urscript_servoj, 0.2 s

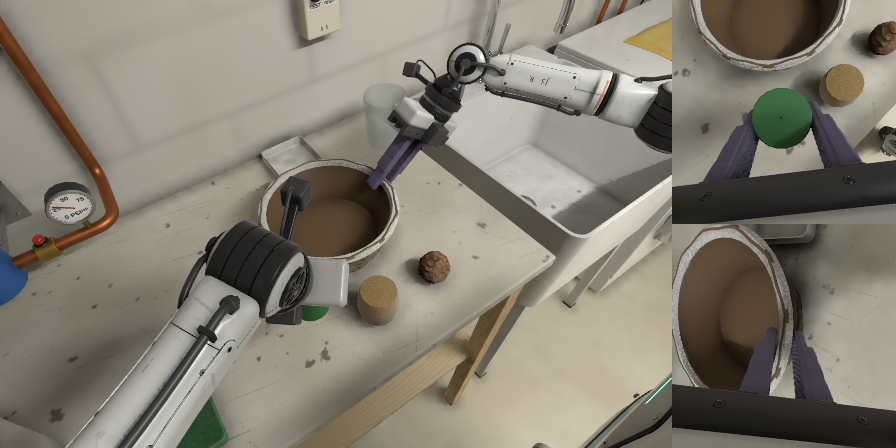R joints 82 25 -78 57 -74 68 -152, 641 -73 78, 14 57 -81, 0 -82 -58, 19. L joints 109 60 -100 121 90 -65 23, 473 178 142, 36 -28 -89, -63 -78 0, 55. Torso joints 370. Camera 189 283 632, 57 -31 -76, -54 -84 -6
servoj([1.4244, 0.4390, -1.3604, 0.9896, -1.2926, 1.1926, -2.6464]) # right
rq_move(216) # right
servoj([1.8996, 1.0552, -1.7526, 2.1129, 1.5767, -1.1376, 0.4059]) # left
rq_move(144) # left
set_torso([0.370])

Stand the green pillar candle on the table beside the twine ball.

servoj([1.4255, 0.4396, -1.3606, 0.9911, -1.2929, 1.1929, -2.6441]) # right
rq_move(220) # right
servoj([1.9084, 1.0968, -1.8131, 2.1645, 1.5431, -1.0979, 0.4164]) # left
rq_move(154) # left
